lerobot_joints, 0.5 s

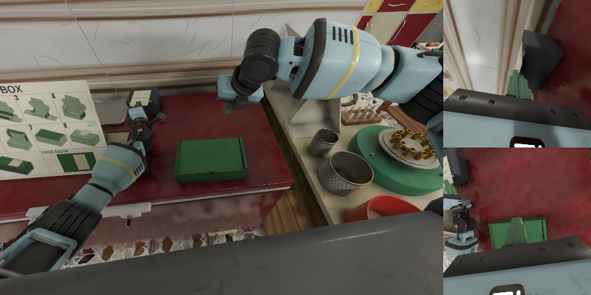R joints 117 33 -91 101 76 -70 73, 571 -85 190, 39 23 -89, 2 -97 -24, 0. L joints 67 13 -41 52 -62 -34 9, 790 254 76, 98 21 -1, -1 0 -100, 0. Torso joints 438. Base. Head -8 52. Camera 170 -10 521, 61 -9 -79, -14 -99 0
{"right_j1.pos": 116.7, "right_j2.pos": 32.8, "right_j3.pos": -90.7, "right_j4.pos": 101.1, "right_j5.pos": 76.3, "right_j6.pos": -69.9, "right_j7.pos": 72.9, "right_grip.pos": 0, "left_j1.pos": 67.1, "left_j2.pos": 12.7, "left_j3.pos": -41.0, "left_j4.pos": 52.1, "left_j5.pos": -62.2, "left_j6.pos": -34.4, "left_j7.pos": 9.2, "left_grip.pos": 0, "t1.pos": 438.4, "forward.pos": 0.0, "left.pos": 0.0, "turn_left.pos": 0.0, "pan.pos": -8.1, "tilt.pos": 52.1}

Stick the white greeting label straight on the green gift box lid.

{"right_j1.pos": 116.7, "right_j2.pos": 32.8, "right_j3.pos": -90.7, "right_j4.pos": 101.2, "right_j5.pos": 76.3, "right_j6.pos": -69.9, "right_j7.pos": 72.9, "right_grip.pos": 0, "left_j1.pos": 67.3, "left_j2.pos": 13.9, "left_j3.pos": -39.8, "left_j4.pos": 57.3, "left_j5.pos": -46.6, "left_j6.pos": -35.8, "left_j7.pos": -7.5, "left_grip.pos": 0, "t1.pos": 438.4, "forward.pos": -0.1, "left.pos": -0.2, "turn_left.pos": 0.0, "pan.pos": -8.2, "tilt.pos": 52.1}
